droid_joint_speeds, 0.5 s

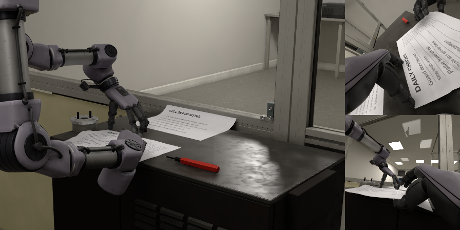R joints -14 14 93 129 -38 -90, 438 -133 26, 55 71 -45, 64 0 77, 44, tips 18 18 125, 23 76 126, 5 80 125, -14 80 122, -35 80 110. L joints 45 -14 41 27 -74 -80, 617 19 13, 7 -1 -100, -12 99 -2, 96, tips 12 11 123, 26 -104 125, 5 -104 125, -16 -104 122, -39 -100 105. Torso joints 574. Base. Camera -658 -1195 515, 76 60 -25, 63 -78 1

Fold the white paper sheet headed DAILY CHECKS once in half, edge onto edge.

[0.00, 0.00, 0.00, 0.00, 0.00, 0.00, 0.93, 0.003, 0.039, -0.005, -0.003, -0.036, -0.006, 0.000, 0.000, 0.000, 0.000, 0.000, 0.000, 0.000, 0.000, 0.000, 0.00, 0.00, 0.00, 0.00, 0.00, 0.00, 0.00, 0.000, -0.002, 0.002, 0.000, 0.000, 0.000, 0.000, 0.000, 0.000, 0.000, 0.000, 0.000, 0.000, 0.000, 0.000, 0.000, 0.000, 0.000, 0.000]
